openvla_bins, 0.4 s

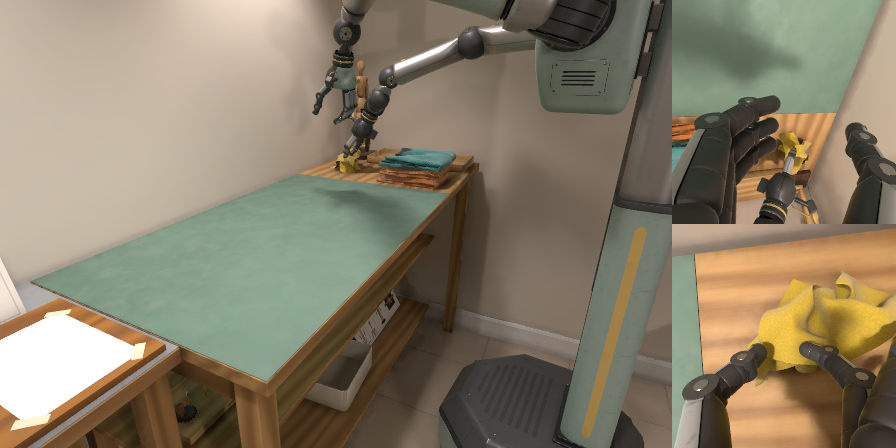R 53 -271 1564, -42 72 56, 51 -32 80, 29, tips 0 -25 145, 23 100 132, 0 22 146, -23 101 130. L 0 -325 1232, -12 83 55, -88 -35 33, 65, tips 0 70 145, 23 -13 146, 0 -13 147, -23 -13 146. Base. Camera 1207, -1 -93 -36

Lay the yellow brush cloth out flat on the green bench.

124 139 135 128 128 128 64 128 128 128 128 129 126 128 128 128 128 128 128 128 128 128 128 128 128 132 128 128 128 128 128 128 128 128 128 128 128 128 128 128 128
